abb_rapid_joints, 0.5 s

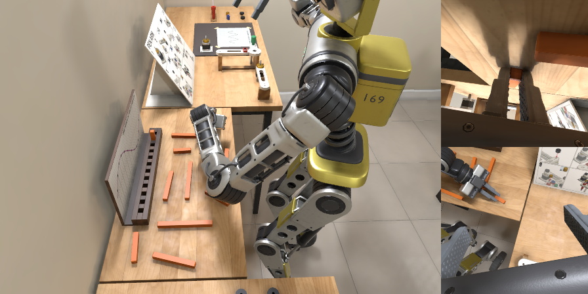R joints 41 64 11 129 -76 110 -172, 335 -279 377, 41 41 -82, 71 -70 1, 110. L joints 37 19 -66 91 -116 53 -35, 388 -93 16, 3 -71 -70, 100 4 0, 13. Torso joints 440. Base. Camera 101 781 769, 21 -69 -69, -96 -29 0
T_ROB_R: MoveAbsJ [40.6,63.9,11.2,128.8,-75.5,109.6,-172.5], vmax, fine, tool0;
T_ROB_R: g_MoveTo 110.0;
T_ROB_L: MoveAbsJ [36.7,18.5,-65.5,91.5,-115.6,52.5,-34.9], vmax, fine, tool0;
T_ROB_L: g_MoveTo 13.1;
Set_torso [440.4];
Set_base [0.0,0.0,0.0];

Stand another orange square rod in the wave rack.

T_ROB_L: MoveAbsJ [41.9,19.9,-65.0,98.3,-116.4,59.8,-29.5], vmax, fine, tool0;
T_ROB_L: g_MoveTo 0.0;
